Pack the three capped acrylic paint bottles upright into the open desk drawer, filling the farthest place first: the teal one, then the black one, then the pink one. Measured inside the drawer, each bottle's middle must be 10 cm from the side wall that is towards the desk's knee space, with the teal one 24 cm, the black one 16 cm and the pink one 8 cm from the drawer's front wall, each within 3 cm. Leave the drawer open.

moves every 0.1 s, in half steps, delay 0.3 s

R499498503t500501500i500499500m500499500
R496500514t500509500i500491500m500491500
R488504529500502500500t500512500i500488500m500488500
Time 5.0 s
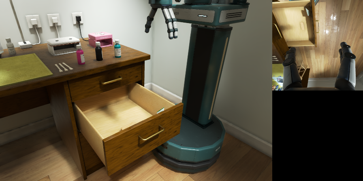C528 R518526408500600500560500420106t500437622i510562623m490562623e534435452

R477508551499506503500t500511499i500489499m500489499
R468514571499512503500t500508499i500490499m500490499
R462516586500520504500t500506500i500489500m500489500
R461516589499528507500t500506500i500495500m500495500
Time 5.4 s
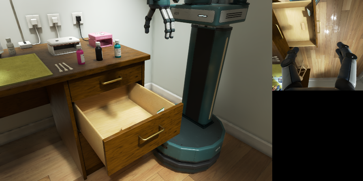C528 R515527413499600500558501419089t500448623i510551624m490551624e533434455

R465516587499532507500t500506500i500495500m500495500
R468514580500534509500t500507500i500495500m500495500
R470512572500534509500t500499500i500497500m500497500
R472510567500534509500t500507501i500490500m500490500
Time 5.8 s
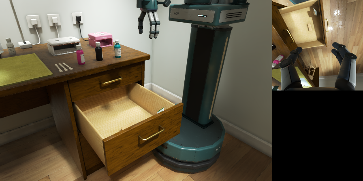C528 R507531431495600500542502409073t500455622i510542623m490542623e529431465

R473510564500534509500t500502500i500499500m500499500
R474512561500534509500i500499500m500499500
R475512559500534509500t500501499i500503500m500503500
R474510557500534509500
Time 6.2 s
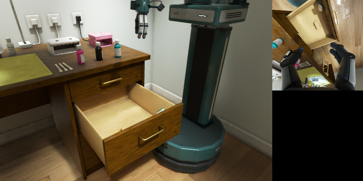C528 R500534446489599502517504401061t500460623i510535623m490535623e527430472

R473510560498534510500
R473510564498534510500
R473512569500534509500e477506533
R470512572500534509500e472510542
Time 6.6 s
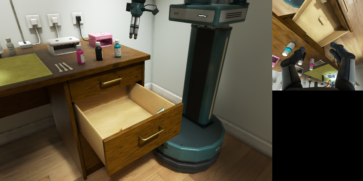C528 R494536458483598505491503400062t500461622i510538623m490538623e523430476

R465514580499532507500e469514553
R462518586499530507500e468518560
R459522590499524507500e469522562
R459522590498518505500
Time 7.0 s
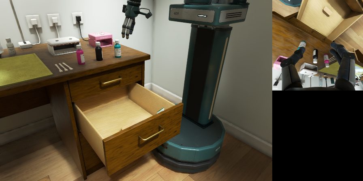C528 R487539474479597509466502406062t500461622i510538623m490538623e517432485

R463520583499510503500
R468518571
R479512550
R492502523
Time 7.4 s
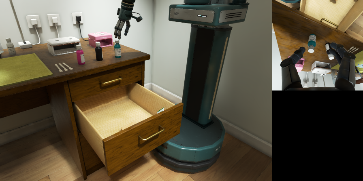C528 R478544493477597512454500411062t500461622i510538623m490538623e511436498

R499498503
hold
hold
hold
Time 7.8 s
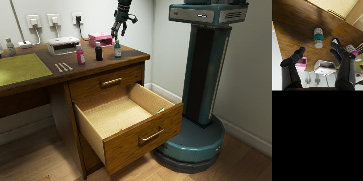C528 R475546499477597512454500411062t500461622i510538623m490538623e508438502

hold
R503498501
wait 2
R500500500t500501500i500499500m500499500
R496514502t500503500i500498500m500498500
R492530502t500511500i500492500m500492500
R491550505t500504500i500497500m500497500
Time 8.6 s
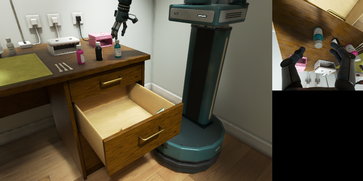C528 R475546499477597512454500411062t500461622i510538623m490538623e508438502

R491560505t500511499i500491499m500491499
R495556503t500496500i500501500m500501500
R500542500
R503522501
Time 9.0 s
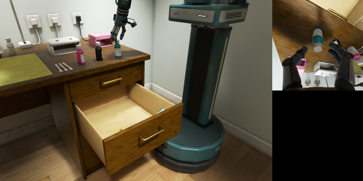C528 R473554500477597512454500411051t500468622i510533623m490533623e504447502

hold
hold
Ri500501500m500501500
Rt500504500i500496500m500496500
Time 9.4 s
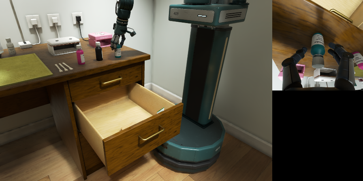C528 R473562500477597512454500411054t500465622i510534623m490534623e503453502

Rt500505500i500495500m500495500
Rt500505500i500495500m500495500
Rt500505500i500495500m500495500
Rt500505500i500495500m500495500
Rt500505500i500495500m500495500
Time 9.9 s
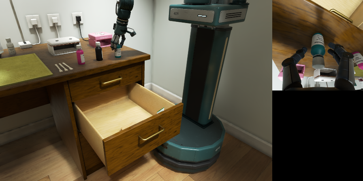C528 R473562500477597512454500411049t500468622i510531623m490531623e503453502

Rt500505500i500495500m500495500
Rt500505500i500495500m500495500
Rt500505500i500495500m500495500
Rt500505500i500495500m500495500
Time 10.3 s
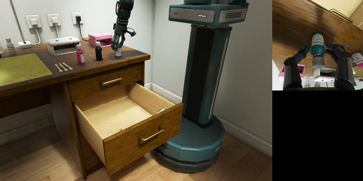C528 R473562500477597512454500411038t500474622i510525623m490525623e503453502

Rt500499500i500495500m500499500
Rt500503499i500498499m500497499
Rt500507498i500496498m500495498
Rt500511497i500494498m500493498
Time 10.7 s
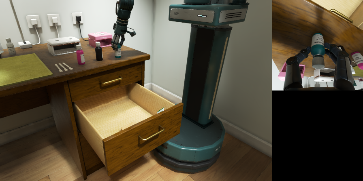C528 R473562500477597512454500411030t500477623i510521624m490522624e503453502

R500496500
R501480497m500493498
R500464491i500493498
R499458464
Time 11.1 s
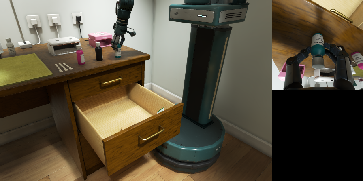C528 R473562500477597512454500411028t500478622i510520623m490521623e503453502

R498462433
R497478409
R498492397502498499500
R498498394
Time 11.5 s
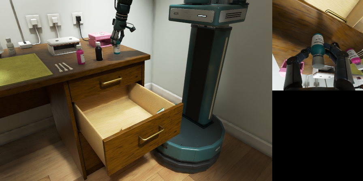C528 R472554493477597512454499411028t500479622i510520623m490521623e504445496

R498498394501496502500
R498498394
R499498396498498501500
R501498409
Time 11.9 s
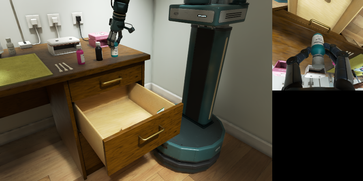C528 R471553470477597512455501411028t500479622i510520623m490521623e504446478

R502500427
R503500458
hold
hold
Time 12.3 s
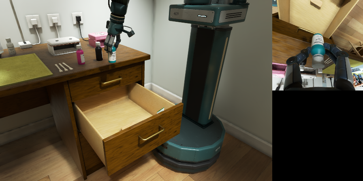C528 R472553450477597512456500410028t500479622i510520623m490521623e506449464

hold
hold
hold
R499498503
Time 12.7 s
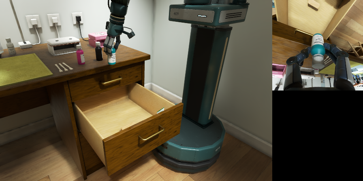C528 R472553448476597511456500410028t500479622i510520623m490521623e506449463

hold
R500500504
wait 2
R501498502
R501500502
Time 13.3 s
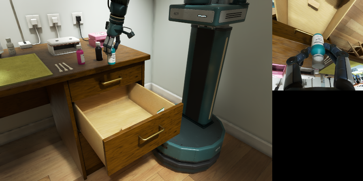C528 R471553448476596511456500410028t500479622i510520623m490521623e506449463

R501508502e499512498
R501520502e500524500
R501532502e500534500
R501540502e499542498
R501548502e496550497
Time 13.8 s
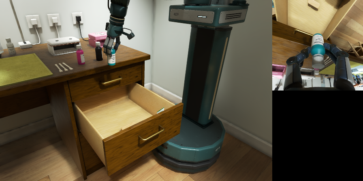C528 R471556448476597511456500410028t500479622i510520623m490521623e506452463

R501550502e496550497
R501548502e496548497
R501540502e499542498
R501538502e500540500
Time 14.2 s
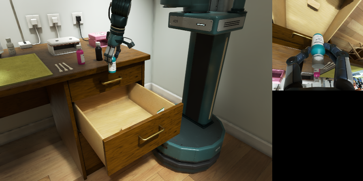C528 R471566448477597512456500410028t500479622i510520623m490521623e506462463

R501540502e500542500
R501540502e500544500
R501540502e500544500
R501540502e500544500
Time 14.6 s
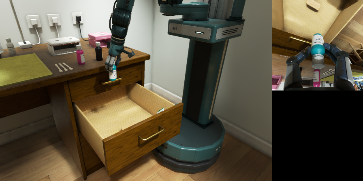C528 R471576448476596511456500410028t500479622i510520623m490521623e506471463

R501540502e500544500
R501542502e499544498
R501540502e499542498
R501540502e500542500
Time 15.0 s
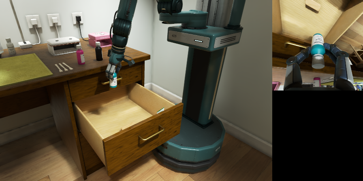C528 R471585448476597511456500410028t500479622i510520623m490521623e506480463

R501542502e500544500
R501544502e500546500
R501538502e501542502
R501528502e504534503
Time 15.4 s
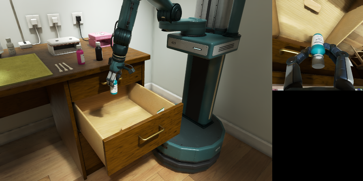C528 R471594448476596511456500410028t500479622i510520623m490521623e506490463

R501518502e503524501
Re500512500
hold
R501500502
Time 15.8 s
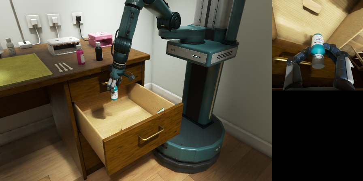C528 R471601448476596511456500410028t500479622i510520623m490521623e506497463

hold
hold
R494512497
R484530491
R474550485500498500500
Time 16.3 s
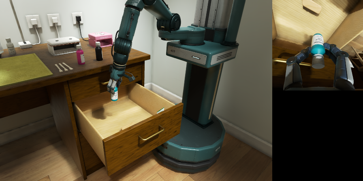C528 R471601448476596511456500410028t500479622i510520623m490521623e506497463

R468564483499498498500
R464574483
R464582487497498499500
R463586499497498499500
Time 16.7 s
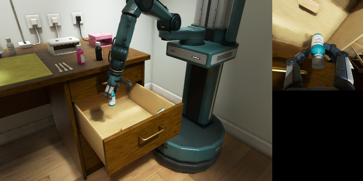C528 R466611445477597512457501410028t500479622i510520623m490521623e501507459

R465588514497498499500
R471586522497498499500
R479582525t500510497i500494499
R487570518
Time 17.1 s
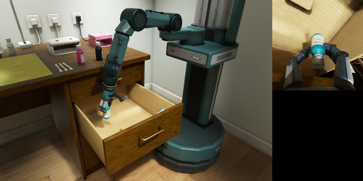C528 R458630445479597511457501410028t500479622i510520623m490521623e495526458

R494556510
R497538504
R499524503
R501510502
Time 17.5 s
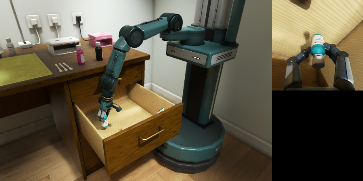C528 R455646448479597510458500409027t500479622i510520623m490521623e494543461

hold
hold
R500498500t500507498i500495499m500494499
R500496500t500502500i500498500m500498500
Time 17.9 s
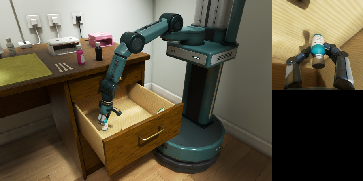C528 R455649448479597510458500409027t500479622i510520623m490521623e494546461

R500490500t500499500i500501500m500501500
R501482502t500498500i500502500m500502500
R503468501t500497500i500503500m500503500
R502450499t500496500i500504500m500504500
R502428499t500489500i500512500m500512500
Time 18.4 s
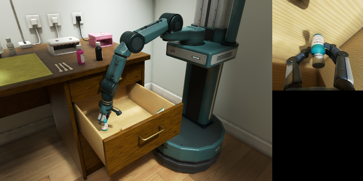C528 R455648448479597510458500409030t500477622i510521623m490522623e494544461

R504416495t500487500i500514500m500513500
R513418486
R518430479
R515458485
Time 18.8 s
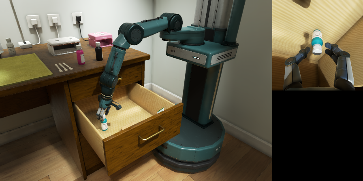C528 R455635448478597509458499409045t500470622i510529624m490530623e493530460

hold
hold
hold
R502480499t500498500i500501500m500501500
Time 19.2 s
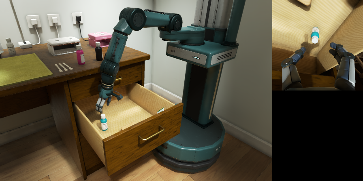C528 R458624444479597510458500409060t500463622i510537623m490537623e495521459

R504458495
R508432494499500498500t500499500
R511412492
R512400493499500498500
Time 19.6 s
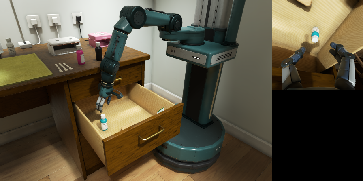C528 R458619444479597510458500409062t500461622i510537623m490537623e496517459

R514394497500498496500
R513390500499498494500
R513390502
R516392509497498495500
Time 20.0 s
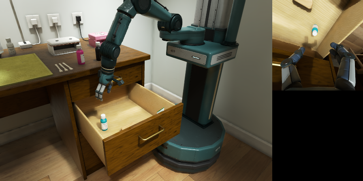C528 R461599442480598509459500409062t500461622i510538623m490538623e502501462

R518394513499498494500
R517396516499498494500
R517398518499498494500
R511400528499500494500
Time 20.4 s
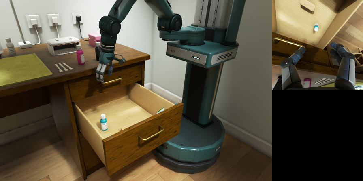C528 R464575443483598507460499408062t500461622i510538623m490538623e511487470

R502406542499500494500e519476549
R490420562
R477436580498498496500
R465460589497498495500
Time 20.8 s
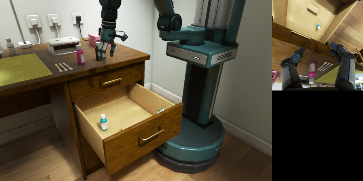C528 R466554449487599505461500408062t500461622i510538623m490538623e517479479

R459482594
R456498596501500497500
R456504596
R459506590
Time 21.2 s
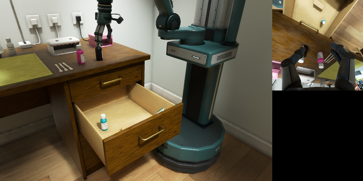C528 R460544467490599503462499408062t500461622i510538623m490538623e516478490

R467506574
R481502542
hold
hold
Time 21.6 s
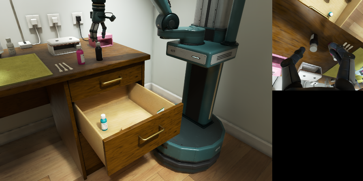C528 R451546486491600504462500407062t500461622i510538623m490538623e511480499

hold
hold
hold
hold
